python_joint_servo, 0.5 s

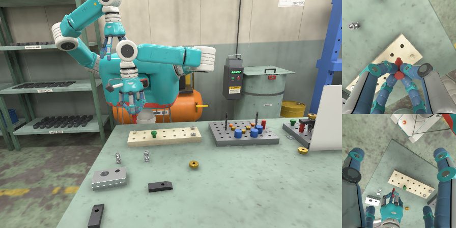R joints 121 21 -53 73 113 -115 -1, 353 39 322, 0 0 -100, 0 100 0, 126, tips 0 -73 123, 72 0 123, 0 72 123, -72 0 123. L joints 95 46 -66 87 -81 100 -9, 501 151 139, 0 0 -100, 32 -95 0, 10, tips 0 12 123, 11 0 122, 0 -12 122, -12 0 123. Torso joints 358. Base. Camera 1156 452 395, -91 -22 -36, -22 97 -4
right.servo_j([2.115, 0.359, -0.921, 1.271, 1.968, -2.005, -0.019])
right.gripper.move(0.126)
right.move_thumb(0.000, -0.073, 0.123)
right.move_index(0.072, 0.000, 0.123)
right.move_middle(0.000, 0.072, 0.123)
right.move_ring(-0.072, 0.000, 0.123)
left.servo_j([1.660, 0.805, -1.158, 1.516, -1.413, 1.739, -0.163])
left.gripper.move(0.010)
left.move_thumb(0.000, 0.012, 0.123)
left.move_index(0.011, 0.000, 0.122)
left.move_middle(0.000, -0.012, 0.122)
left.move_ring(-0.012, 0.000, 0.123)
torso.move(0.358)
base.move(0.000, 0.000, 0.000)

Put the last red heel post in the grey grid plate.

right.servo_j([2.117, 0.359, -0.921, 1.270, 1.968, -2.006, -0.019])
left.servo_j([1.627, 1.100, -1.129, 1.726, -1.327, 1.754, -0.026])
left.gripper.move(0.000)
left.move_thumb(0.000, -0.004, 0.114)
left.move_index(-0.008, 0.000, 0.110)
left.move_middle(0.000, 0.010, 0.108)
left.move_ring(0.010, 0.000, 0.109)
